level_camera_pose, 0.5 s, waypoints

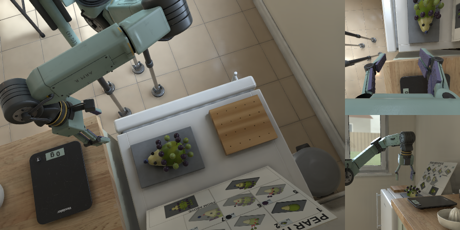R -254 670 201, 30 95 7, 24 -1 -97, 80. Base. Camera 1699, -6 94 32, 100 6 0
R437667300530595507524499403080 B500500500

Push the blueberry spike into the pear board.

R436666302530595507524500403080
